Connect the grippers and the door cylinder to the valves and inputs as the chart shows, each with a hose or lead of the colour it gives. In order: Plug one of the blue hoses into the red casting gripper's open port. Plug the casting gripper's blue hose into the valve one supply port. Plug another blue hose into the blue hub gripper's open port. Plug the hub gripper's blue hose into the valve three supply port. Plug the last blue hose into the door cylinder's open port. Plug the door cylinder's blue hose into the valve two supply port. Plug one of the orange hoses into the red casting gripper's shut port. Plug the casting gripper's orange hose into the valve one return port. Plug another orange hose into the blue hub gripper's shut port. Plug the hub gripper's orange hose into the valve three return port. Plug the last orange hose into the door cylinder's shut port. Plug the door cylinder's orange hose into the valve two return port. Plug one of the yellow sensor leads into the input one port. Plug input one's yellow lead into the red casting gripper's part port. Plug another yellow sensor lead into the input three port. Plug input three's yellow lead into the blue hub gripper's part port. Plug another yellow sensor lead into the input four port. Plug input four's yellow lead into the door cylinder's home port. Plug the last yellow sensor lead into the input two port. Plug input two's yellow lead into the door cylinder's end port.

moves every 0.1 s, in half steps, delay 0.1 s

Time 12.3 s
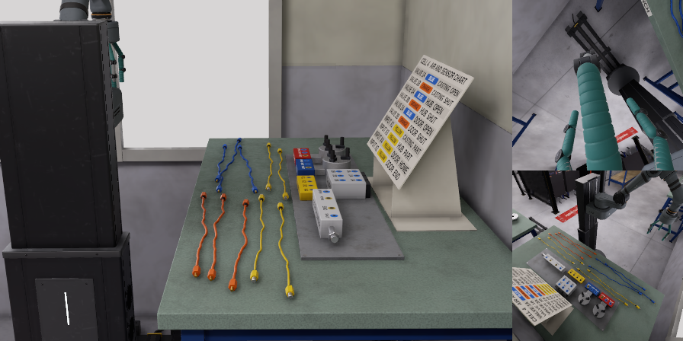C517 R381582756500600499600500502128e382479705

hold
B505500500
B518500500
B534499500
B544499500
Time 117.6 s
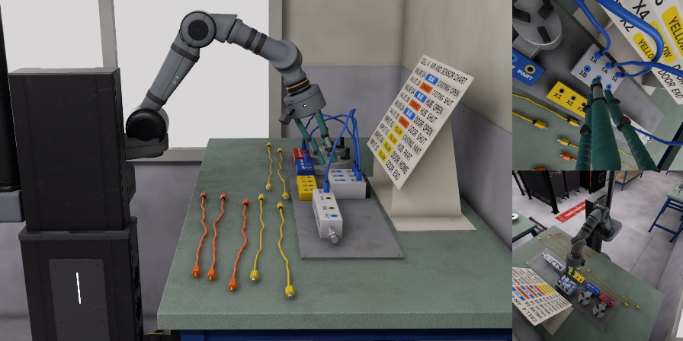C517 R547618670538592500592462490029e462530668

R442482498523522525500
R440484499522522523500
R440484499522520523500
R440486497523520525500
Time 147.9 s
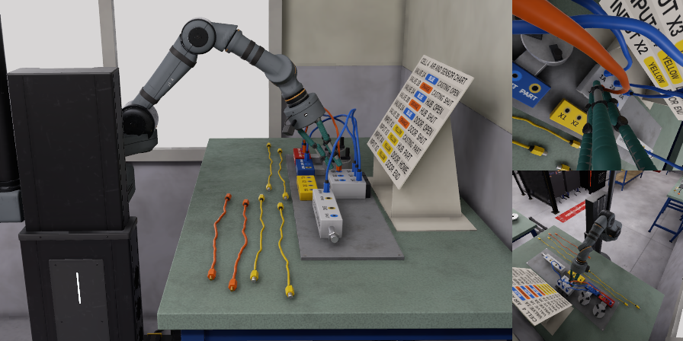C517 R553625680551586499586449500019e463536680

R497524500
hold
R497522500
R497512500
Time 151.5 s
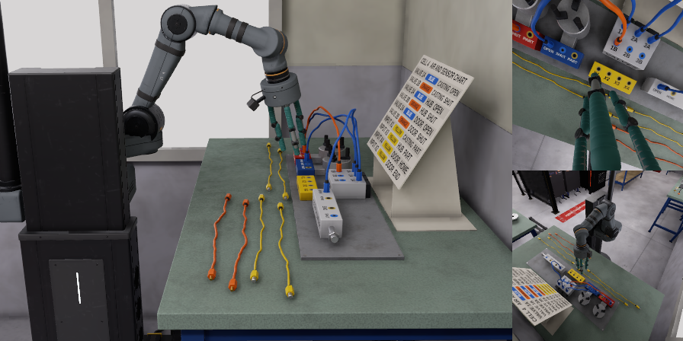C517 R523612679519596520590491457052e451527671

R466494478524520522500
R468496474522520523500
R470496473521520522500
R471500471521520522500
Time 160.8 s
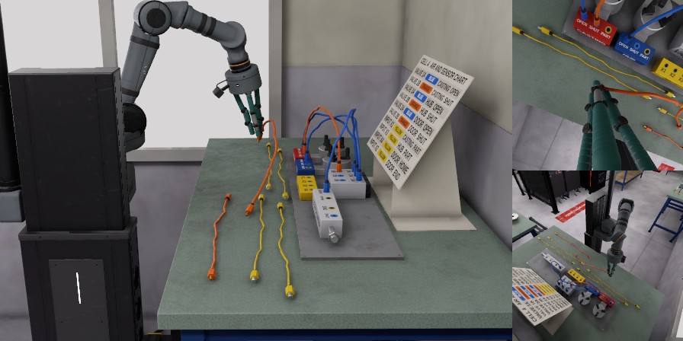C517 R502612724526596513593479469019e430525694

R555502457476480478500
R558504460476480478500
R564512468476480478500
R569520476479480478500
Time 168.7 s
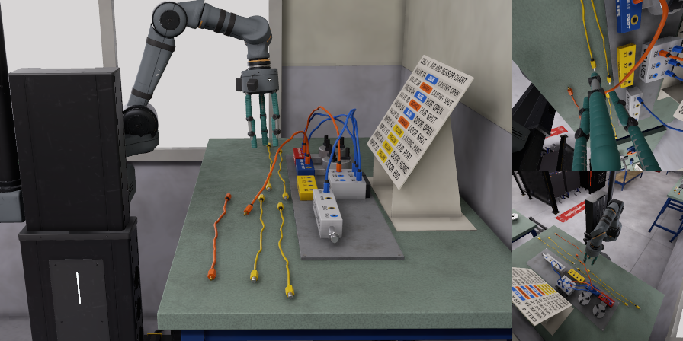C517 R504609677504598482586506551052e444526682

R488502429483478525500
R487504432483478525500
R487510435485478526500
R487516435485478526500
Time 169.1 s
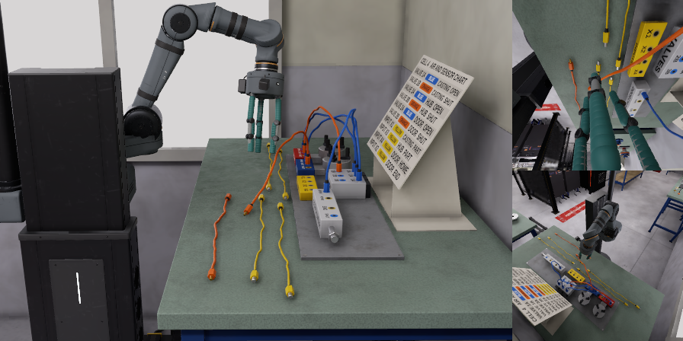C517 R501610660488594469570530564052e453528677

R487524438483478525500
R487532442483476525500
R488540447483476525500
R490546450485478523500
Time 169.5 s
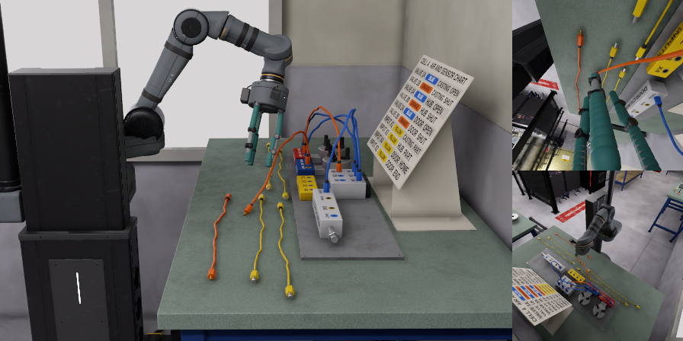C517 R498616647477586455550550571052e461531676

R491554457487482519500
R491556464492488513500
R491548474496494505500
R494536482498498501500
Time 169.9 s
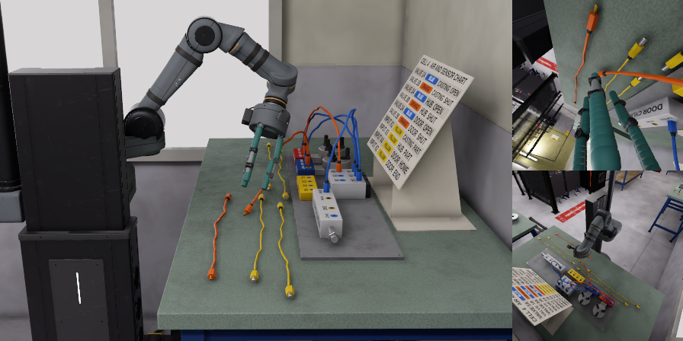C517 R496628638472579446534561571052e468536675

R497518492
hold
R500500500
hold
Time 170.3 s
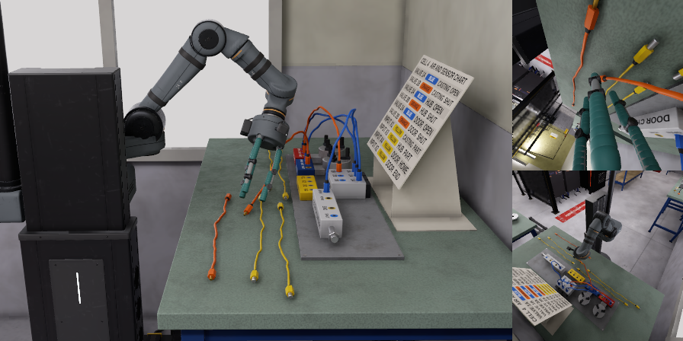C517 R495631636472579445534562571052e469537675

hold
R503514500488498504476
R503528500477496509500
R500534503483496507500
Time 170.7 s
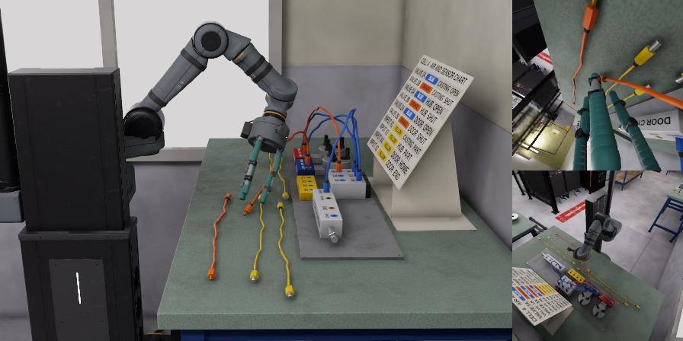C517 R495634636470573438530568566046e473541678

R494532499
R491524494
R493516498
R498510501
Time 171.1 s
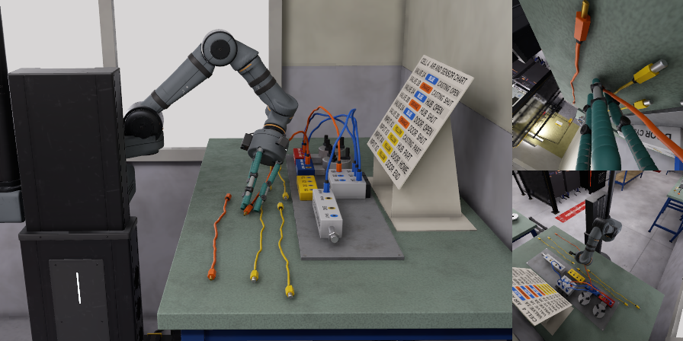C517 R494639636470571436529571565028e476544679

hold
hold
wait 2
R501498502503502500500
R501492502504502499473
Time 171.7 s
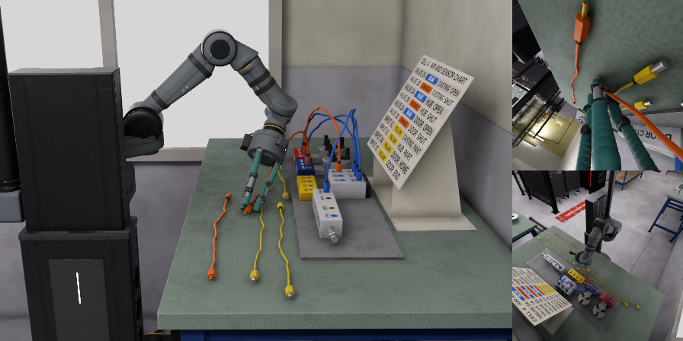C517 R494639636470571436529570565028e476544679

R503492500504502499500
hold
hold
hold
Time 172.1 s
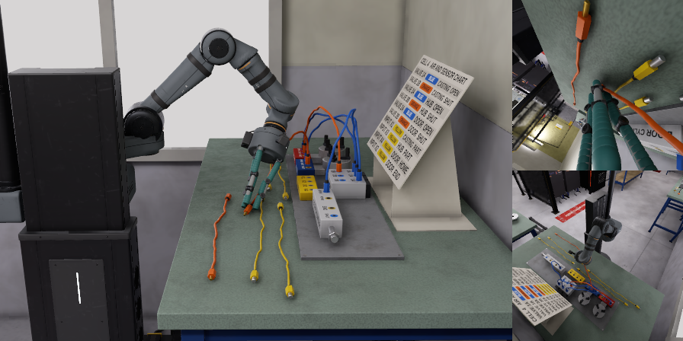C517 R494638636469573439530569566020e475543678

hold
hold
hold
hold
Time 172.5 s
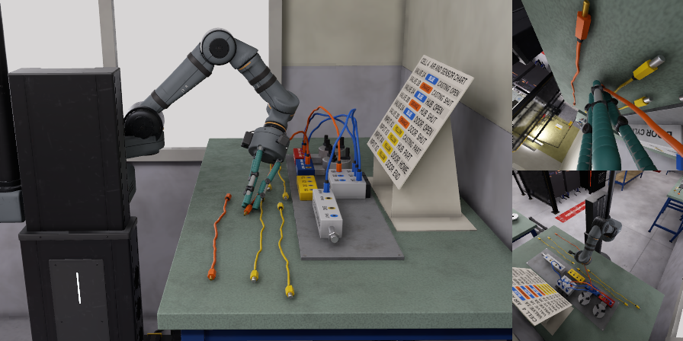C517 R494638636469573438530569566019e475543678

hold
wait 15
R501480502
R505458506500500497500
R515442514504506492500
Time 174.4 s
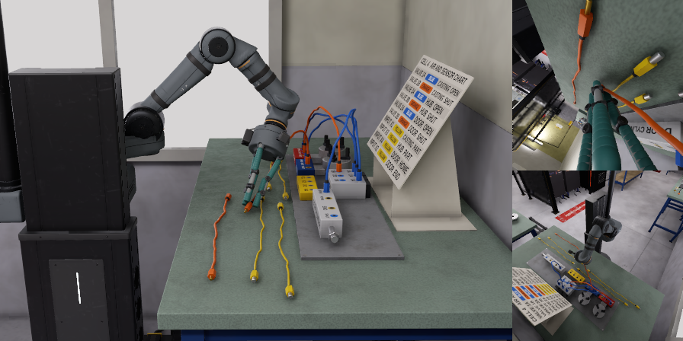C517 R495634636470573439531568566019e473540678

R527436520508512487500
R533446521511518482500
R530460520515520479500
R530468520515520477500
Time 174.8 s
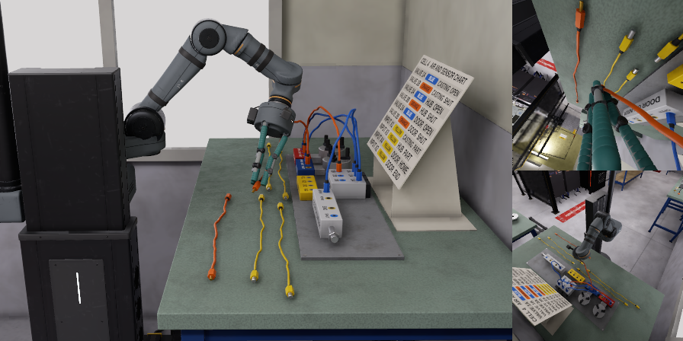C517 R501623640473580447545560566019e469536676

R533472521514522475500
R533476521514522475500
R533480521517522475500
R534482522517520475500
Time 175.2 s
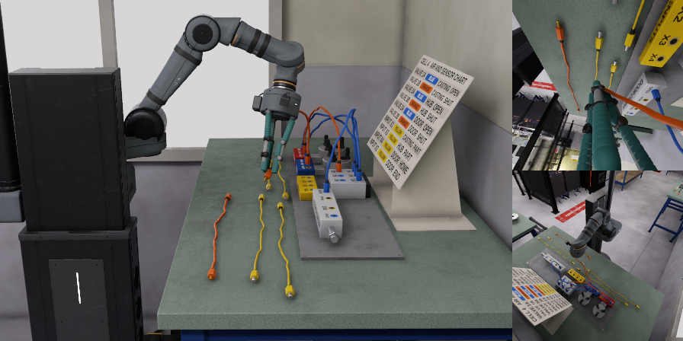C517 R508617645481590460565542563019e465533673

R534482522514520475500
R532484524514522475500
R532486526515522474500
R531488525517520475500
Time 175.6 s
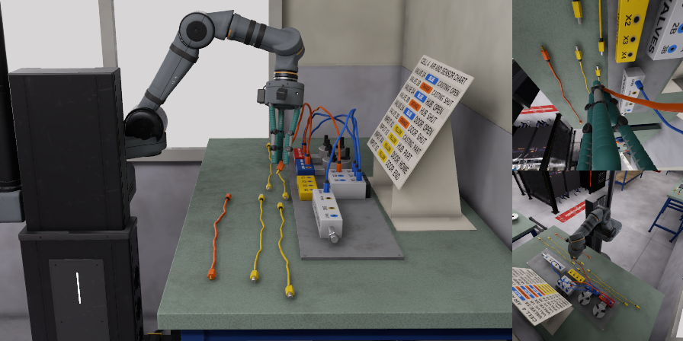C517 R515613650493596473582521554019e462531671

R532488524515520474500
R534490522515522474500
R533490521515522474500
R534492520515520474500
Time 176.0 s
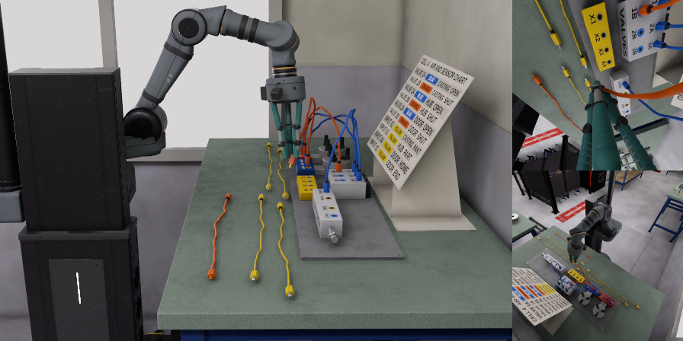C517 R522611655509598484591499541019e458529670

R536496518514520475500
R537498517515520477500
R538500514517520475500
R539502509515520474500
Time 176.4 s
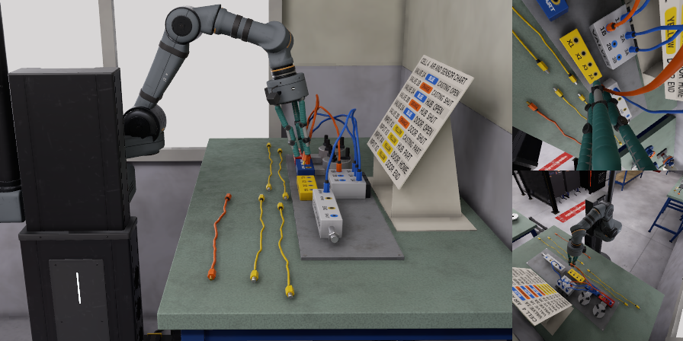C517 R532610660527596493594475522019e454528670

R539506506515520474500
R545512504514522475500
R553516498512520476500
R562520499508512484500
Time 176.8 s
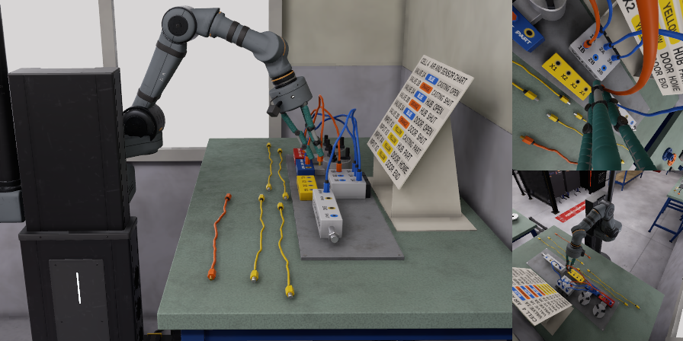C517 R542613660544590497590456503019e453529670

R562524499504504492500
R552524499
R537518500
R518508501
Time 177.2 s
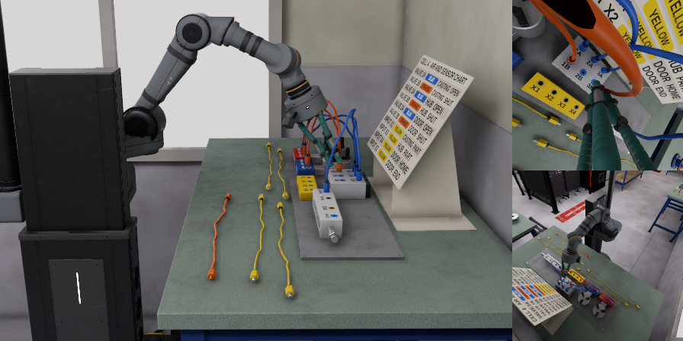C517 R553618660547588498588453500019e463533669

hold
hold
R499500498
hold
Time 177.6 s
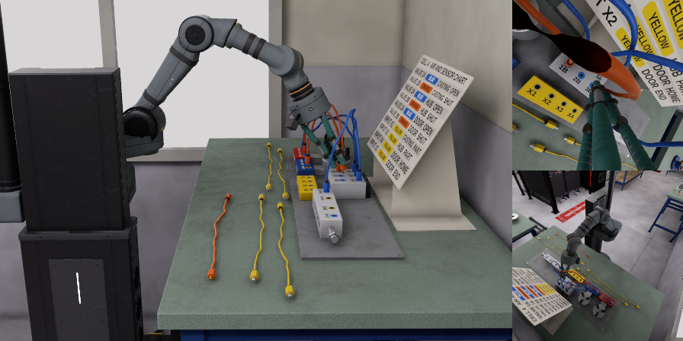C517 R554618660547588498588453501019e463534669

hold
hold
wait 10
R500510500502500499500
R500518500504500499500
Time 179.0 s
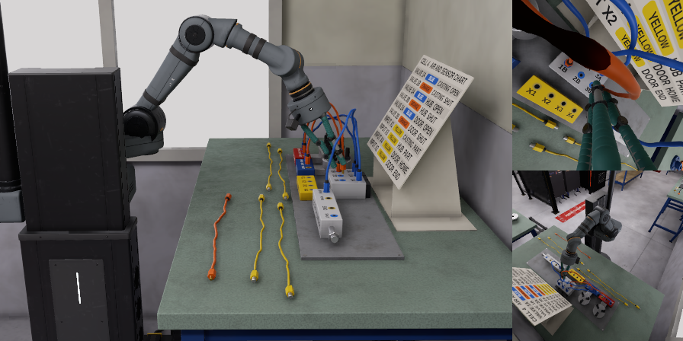C517 R554619660547588498588453501019e463534669

R500518500
R499516498
R500516500
R500516503
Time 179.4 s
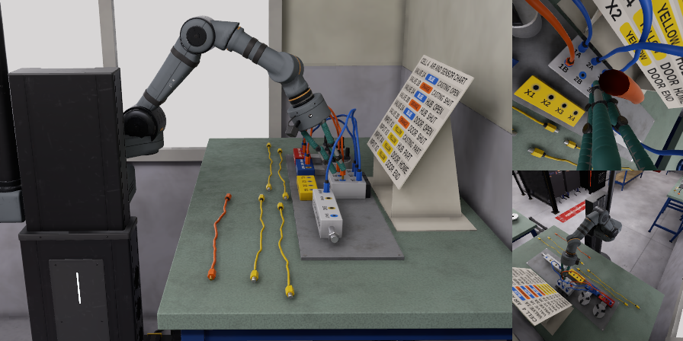C517 R553623660547588500588453500019e464535668

R500510500
R500508500
hold
hold
hold
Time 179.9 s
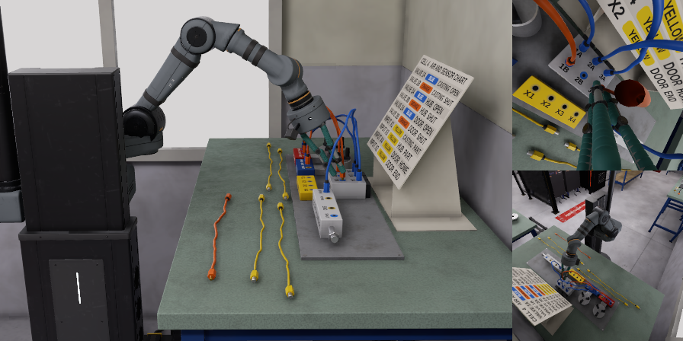C517 R553623660548588500588452500019e464535668

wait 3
R500516500
R498526501
R498530501
R497530500
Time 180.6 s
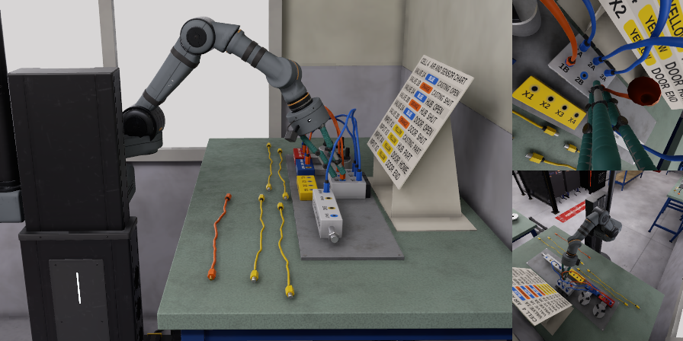C517 R553625660550587500587450500019e464535668

R498530501
R498524501
hold
hold
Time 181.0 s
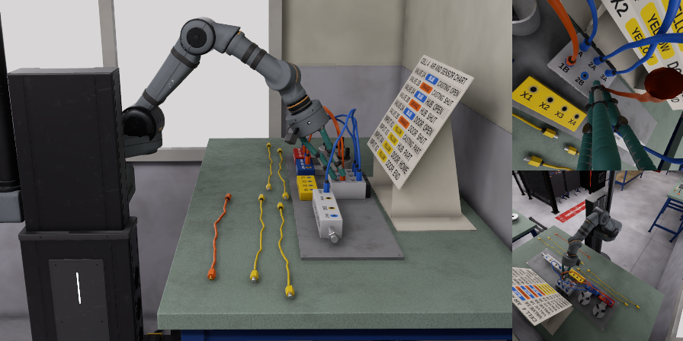C517 R554626660550587500587450500019e465535668

R497512500
R498502501
R498498501
R497496500
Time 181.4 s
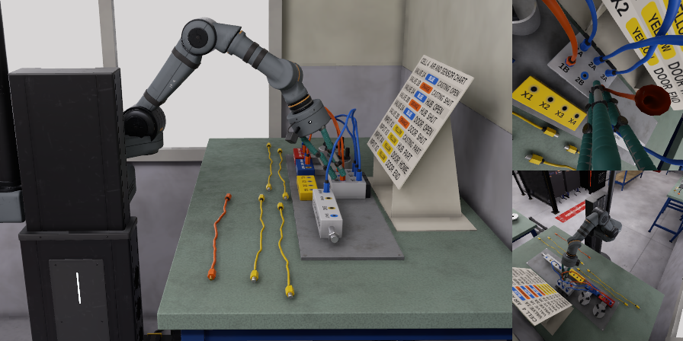C517 R554626660548588500588452500019e465535668

R497494500
hold
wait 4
R498498501
R498500501500500500510
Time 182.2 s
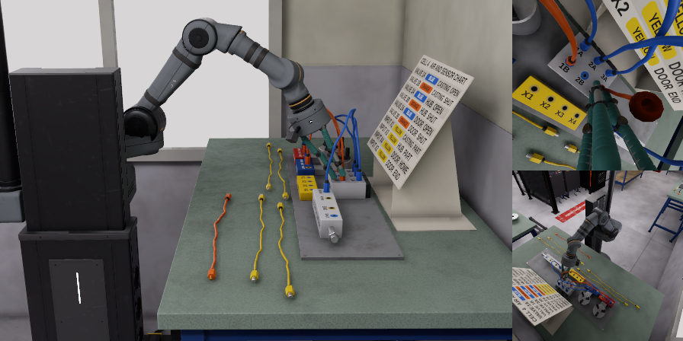C517 R554626660547588500588453500019e465535668

hold
hold
hold
hold
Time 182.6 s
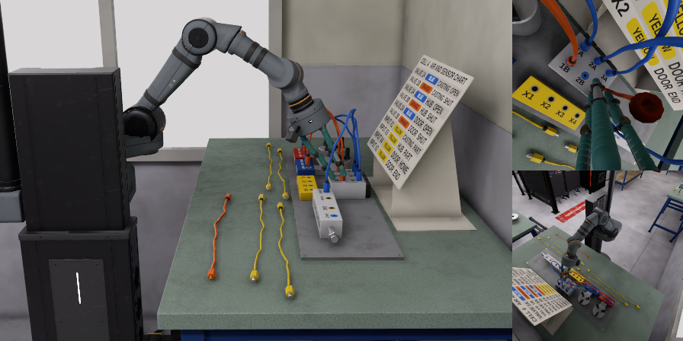C517 R553626660547588500588453500028e465535668

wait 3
R479490498
R454478499
R430466499497496502500
R416460500493492508500
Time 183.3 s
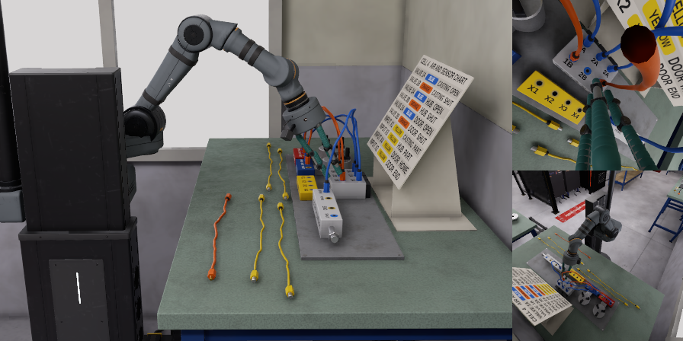C517 R547622660547588500588453500029e457530669

R413462500486488515500
R418466496481482521523
R423470482478480524500
R428476466478480524500
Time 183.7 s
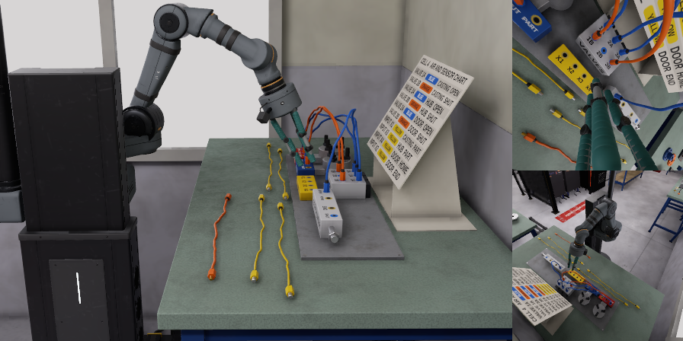C517 R530615660540592496591461512030e446526672

R437482447479480525500e484496499
R446488433479478525500
R456492426478478524500
R464496420478480524500
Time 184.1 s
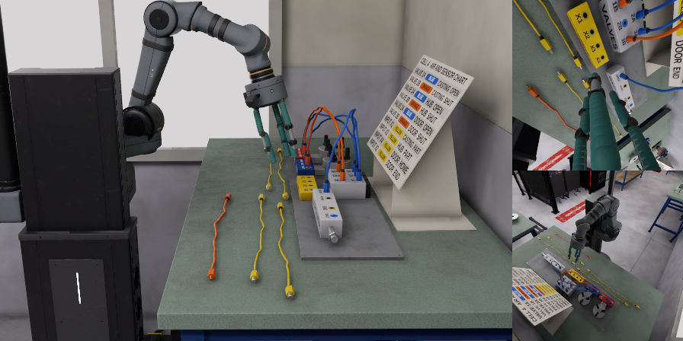C517 R516610649525596486593480532052e441524671

R467498418478480524500
R468498416478480524500
R470498415478480524500
R471498417477480522500
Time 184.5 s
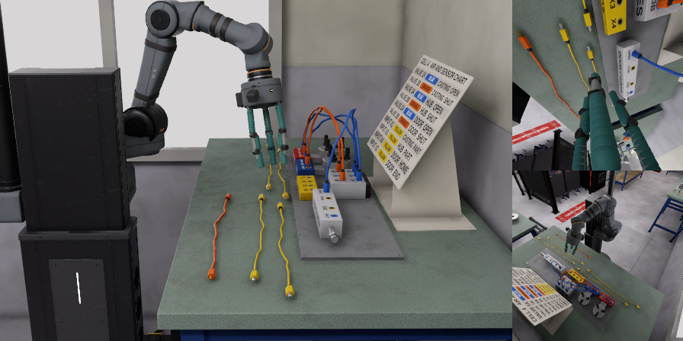C517 R507609630511595472586505550052e445524666

R472498419477480522500
R471498420477480522500
R470498418478480521500
R470498418479480523500
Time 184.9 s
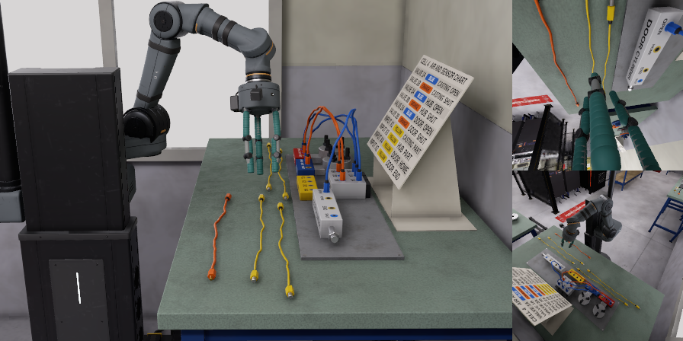C517 R501609612501591458575528561052e447525662

R470498418478480524500
R471500420477480522500
R469498421478480521500
R469498421478480521500
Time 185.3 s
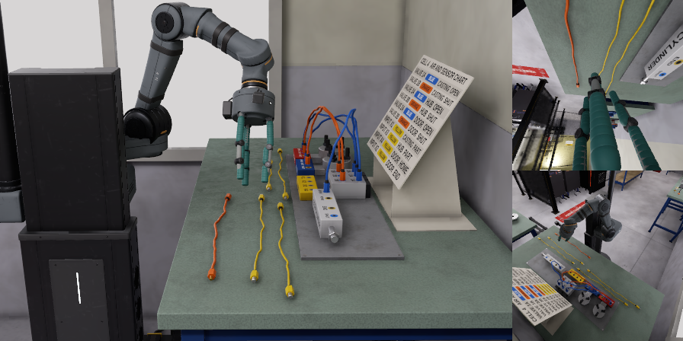C517 R494609594494582444558549565052e449526658

R471500420478480521500
R471502420478480521500
R471508420477480522500
R470518423477480522500
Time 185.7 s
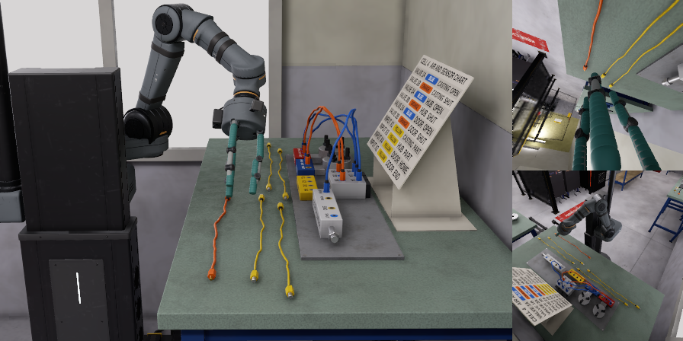C517 R488609578491573432541565564052e450526654

R472532429478478521500
R476542433478478521500
R479556441478480521500
R483566450478480521500
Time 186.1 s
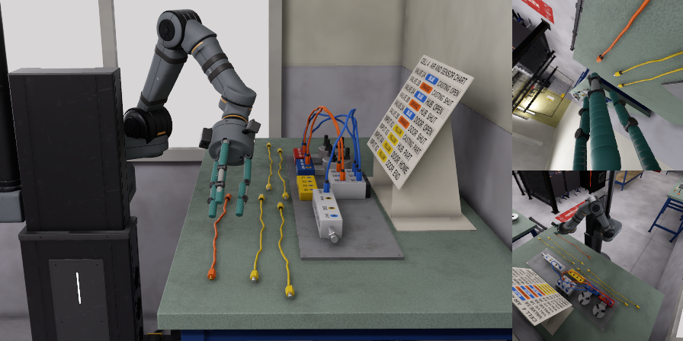C517 R482616562492560420518580558052e454530647

R488568464483484515500
R490564473489490508500e524556462
R493552480
R495538486497498500500
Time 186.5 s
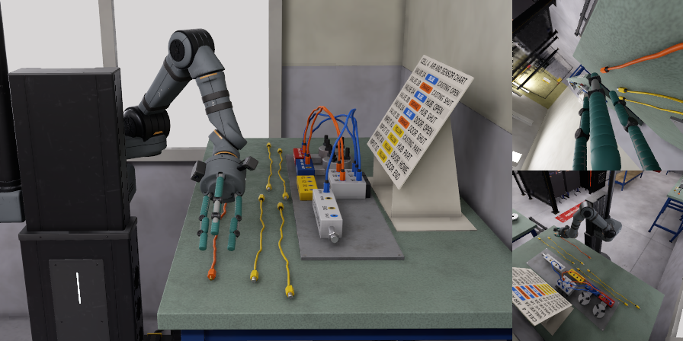C517 R478632552495549413501587549052e462544635

R497520492
R499508498
hold
hold
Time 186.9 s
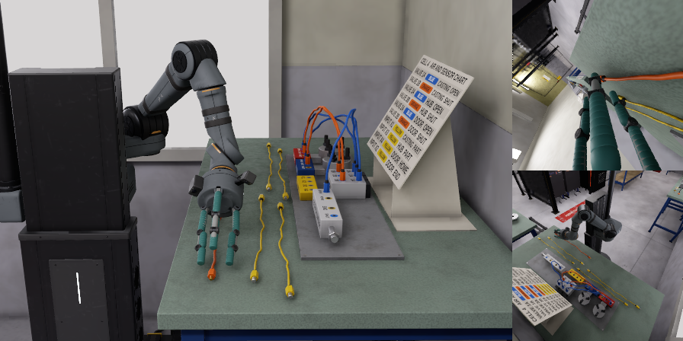C517 R477636551496548412501588548052e463546633

hold
R502504499500496500476
R500510497500490500500
R496516491
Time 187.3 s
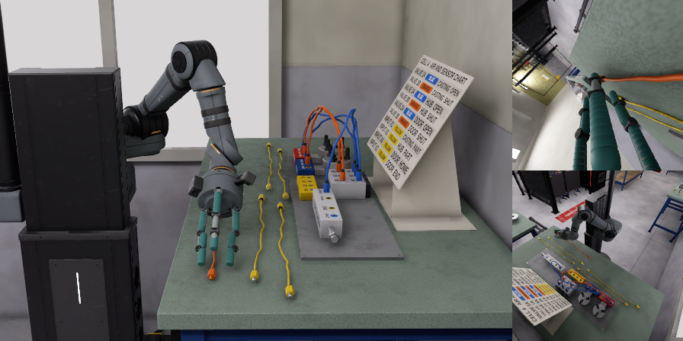C517 R478636551498548412500588548050e463546633

R494520485
R493520483
R492516486
hold
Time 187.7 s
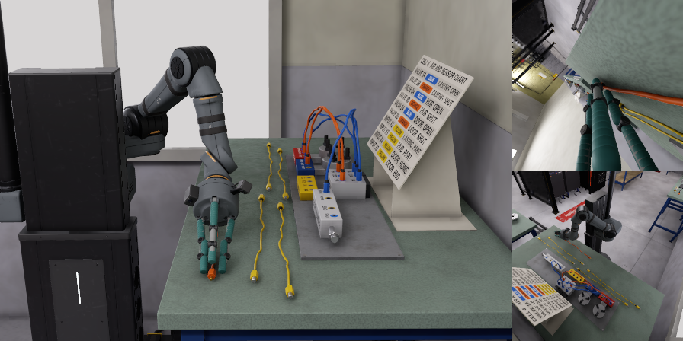C517 R476640548499548412499588548028e462549630

hold
hold
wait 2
R499506496498498501500
R500506497498498501473
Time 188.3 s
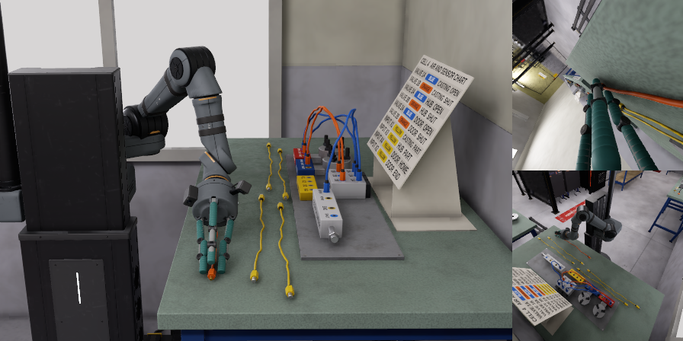C517 R476640548500548412499588548028e462550629

R499506498500498500500
R500508497
R503506498
hold
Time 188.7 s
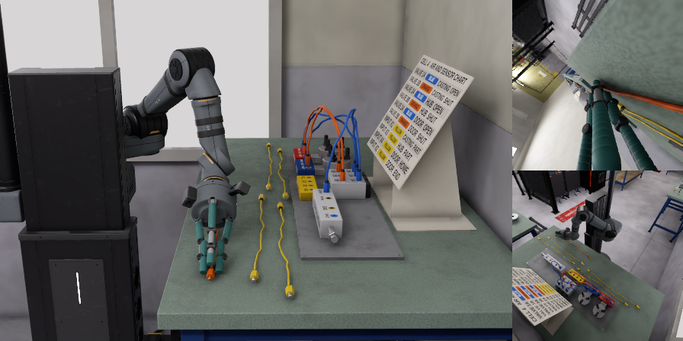C517 R476641548501547412499588547020e462550629

hold
hold
hold
hold
